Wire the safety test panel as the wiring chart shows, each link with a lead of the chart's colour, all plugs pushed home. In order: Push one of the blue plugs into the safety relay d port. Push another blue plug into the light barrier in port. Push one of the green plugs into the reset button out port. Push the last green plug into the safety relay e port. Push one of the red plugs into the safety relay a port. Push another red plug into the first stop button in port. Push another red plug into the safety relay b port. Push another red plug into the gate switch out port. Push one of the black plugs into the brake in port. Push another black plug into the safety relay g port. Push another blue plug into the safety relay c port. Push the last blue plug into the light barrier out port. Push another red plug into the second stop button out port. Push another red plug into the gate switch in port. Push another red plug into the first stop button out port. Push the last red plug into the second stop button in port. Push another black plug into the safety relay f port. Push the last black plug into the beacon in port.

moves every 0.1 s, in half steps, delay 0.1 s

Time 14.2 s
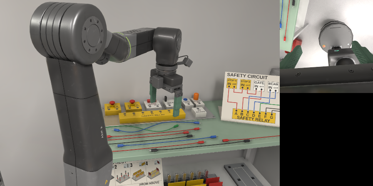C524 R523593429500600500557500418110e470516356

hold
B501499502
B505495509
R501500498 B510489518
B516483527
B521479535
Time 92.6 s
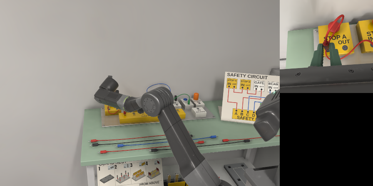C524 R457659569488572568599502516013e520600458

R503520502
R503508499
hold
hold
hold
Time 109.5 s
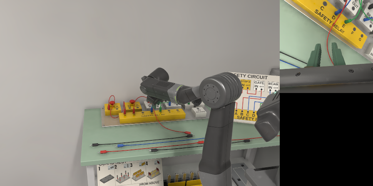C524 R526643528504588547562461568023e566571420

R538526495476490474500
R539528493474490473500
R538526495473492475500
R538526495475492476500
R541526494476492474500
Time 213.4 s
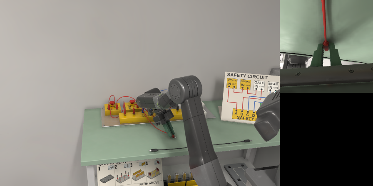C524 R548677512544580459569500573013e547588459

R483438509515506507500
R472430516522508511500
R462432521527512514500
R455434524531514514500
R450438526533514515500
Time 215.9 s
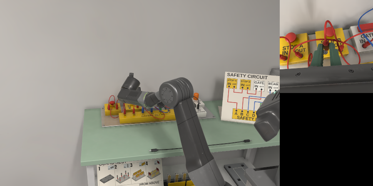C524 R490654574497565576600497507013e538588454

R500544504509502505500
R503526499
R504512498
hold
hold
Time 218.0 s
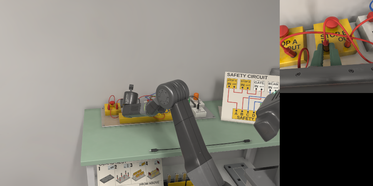C524 R489668575496561579600499506013e535593460

R504494498502500501510
hold
hold
hold
hold
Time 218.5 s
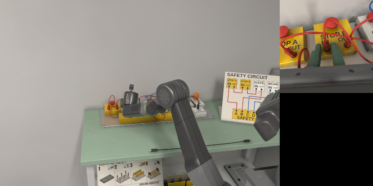C524 R489667575495560580600500506022e535592460

hold
R503494495
R503484488
R504466474499502502500
R503448460500504504500
R503432448500508512500
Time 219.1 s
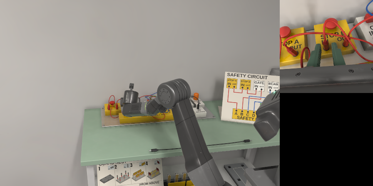C524 R489664573496561579600500505023e536590457

R504424439498514520500
R507422434497520524500
R508422432498522527500
R514432429499522529500
R525446424499522529500
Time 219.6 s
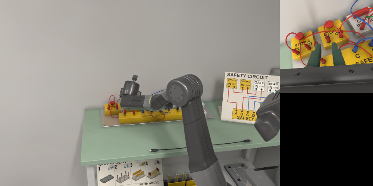C524 R490645557496561579598518491023e544580441

R538462418499522529500
R547474414497522528500
R552486414495522527500
R548494419492520528500
R543504432487516525500
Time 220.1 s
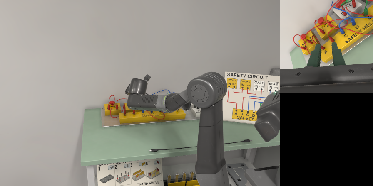C524 R500635535496561579586543472023e559572423

R535514446479514523500
R527522458472512523500
R524526463470508522500
R526528464470508522500
R526528464469508521500
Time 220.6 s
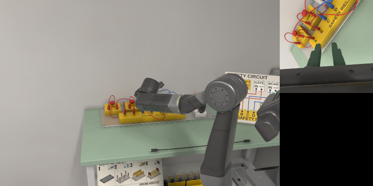C524 R508639521490573567570553453023e569570413

R524526463468508523500
R523526465468508523500
R525526466469508521500
R526526464470508522500
R524526463470510522500
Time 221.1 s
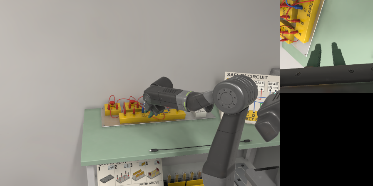C524 R515647512477586545555550433023e574569409

R526526464469510521500
R525526466469508521500
R523526465470508522500
R524526463470508522500
R524526463469508521500
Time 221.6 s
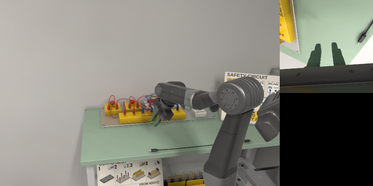C524 R521654502462589524539539417023e576569407

R526526464468508523500
R523526465468508523500
R522528467470508522500
R522530467470508522500
R524530468470508522500
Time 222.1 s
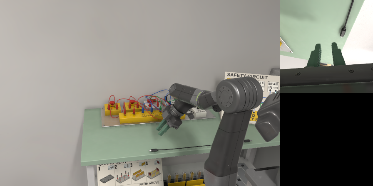C524 R528661492444583503526520406023e575569409

R523528469472506520500
R518524474476506516500
R511516481484504511500
R506508490490502505500
R502504497
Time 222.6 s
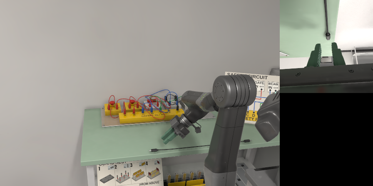C524 R533668485431571489518502402023e575570416

hold
hold
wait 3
R500502500
hold
hold
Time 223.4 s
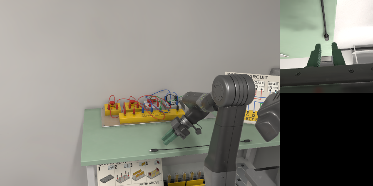C524 R533669485430571488518500402023e574570418

hold
R488504497
R475512494
R459522491500498500500
R451528489500496500500
R460532490
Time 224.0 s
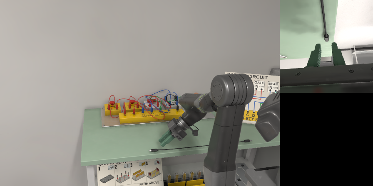C524 R528672484430571488518500402023e573570419

R475530494
R488522497
R494514499
hold
R501502498
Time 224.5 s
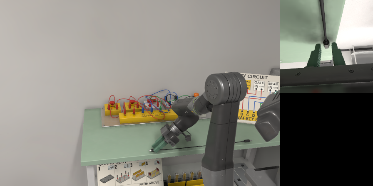C524 R521678483431571486519500402023e571571424

R501500498500500500477
hold
hold
hold
hold
hold
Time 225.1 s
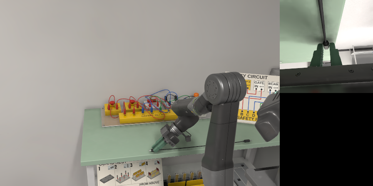C524 R521679483431571486519500402013e571571424

hold
hold
R502488501
R502474501502498501500
R504458509505494499500
R508448519509492493500
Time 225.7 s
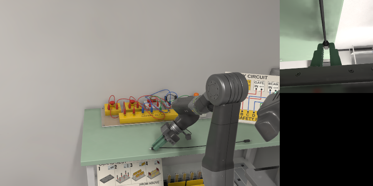C524 R521675483431571486520501402013e571570423

R512448531516486489500
R513450540523482486500
R513454548525480482500
R515456549525478482500
R517458550526478483500
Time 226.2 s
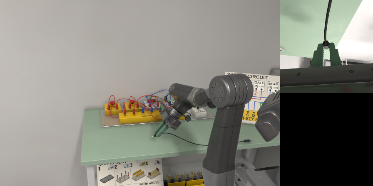C524 R525662493442581490536514408013e573570417

R518460551526480483500
R519464554526480483500
R520468556525478482500
R519474558525478482500
R520476561526480483500
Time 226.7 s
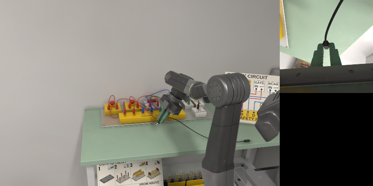C524 R530652508457590500557527422013e571570420

R520476561526480483500
R521476559526478483500
R521474559526478483500
R522474560526480483500
R521476562527480481500
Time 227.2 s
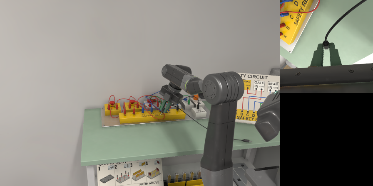C524 R535645524470594515575533443013e569571425

R521480559527478481500
R521484559526478483500
R521492562526480483500
R522500564526480483500
R522504564526480483500
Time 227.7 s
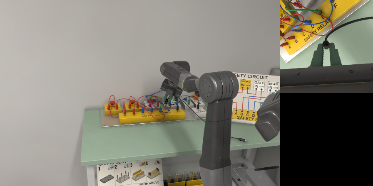C524 R541642541481592533590530467013e567572431

R523506563526478483500
R521506562527478481500
R521508562527480481500
R521510559526480483500
R518522551526480483500
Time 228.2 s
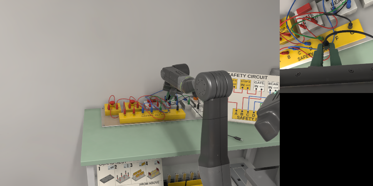C524 R547644559487585551598519492013e566574438

R514534539526478483500
R510548527526478483500
R506556517524480484500
R504556509519486488500
R502550504514490492500
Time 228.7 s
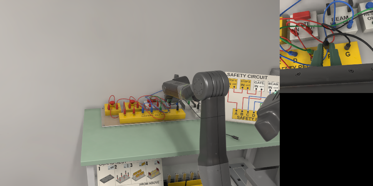C524 R549656568488574567599503514013e565576443

R502538501
R503522499
R502510497
hold
hold
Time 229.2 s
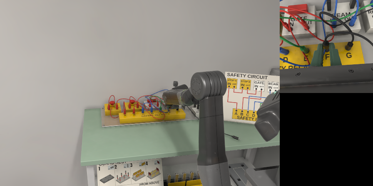C524 R550663568488571569598500517013e564578447

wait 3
R501496498
hold
R501496498
hold
hold
R499502497
R499506497
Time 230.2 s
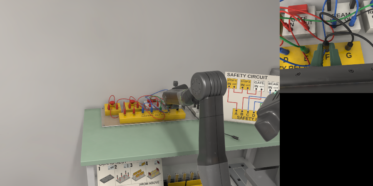C524 R550663568488571569598500517013e564578447

R501510498
R501514498
R501518498
R499522497
R499526497
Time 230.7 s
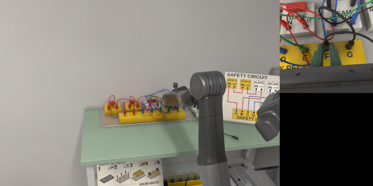C524 R550666568488571570598500517013e564578448

R499526497498500499500
hold
hold
R499510497
R499500497
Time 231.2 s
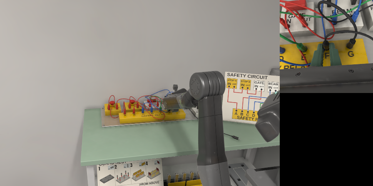C524 R550668568488569571598500517013e564579449

R499498497
hold
hold
R499490497
R499480497
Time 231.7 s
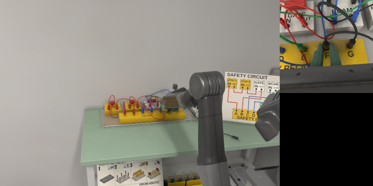C524 R550668568488571570599500517013e564579449

R499458497
R499436495
R490438485
R484450476
R480492472
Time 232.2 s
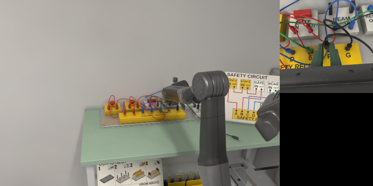C524 R548656566488571569598500517013e565576443

R482536475
R493552489
R503540502
R517520518
R525506529
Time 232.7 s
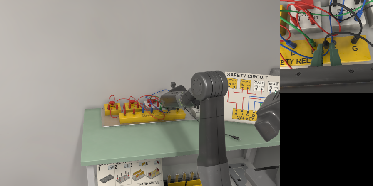C524 R546663564488571569598500517013e564576443

R523500528
R515496518
R505494503
R499494495
R497496493
